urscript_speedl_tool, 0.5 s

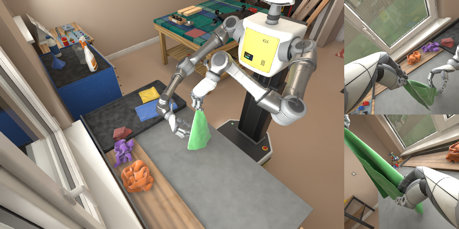R 48 909 749, 92 33 -20, -22 0 -98, 19, tips 16 33 134, 25 68 135, 6 68 135, -11 69 131. L 79 659 690, 1 100 0, 81 -1 59, 0, tips 17 -42 135, 26 -54 136, 7 -54 136, -11 -51 132. Base. Camera 1061, -5 72 70, 100 7 0

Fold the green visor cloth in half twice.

speedl(in_tool([0.000, 0.000, 0.000, 0.00, 0.00, 0.00]), a=5) # right
rq_move(237) # right
set_thumb([0.002, 0.014, 0.000]) # right
set_index([0.000, -0.013, 0.000]) # right
set_middle([0.000, -0.014, -0.001]) # right
set_ring([0.000, -0.010, 0.000]) # right
speedl(in_tool([0.000, 0.000, 0.000, 0.00, 0.00, 0.00]), a=5) # left
rq_move(255) # left
set_thumb([0.000, 0.000, 0.000]) # left
set_index([0.000, 0.000, 0.000]) # left
set_middle([0.000, 0.000, 0.000]) # left
set_ring([0.000, 0.000, 0.000]) # left
set_base([0.000, 0.000, 0.000])
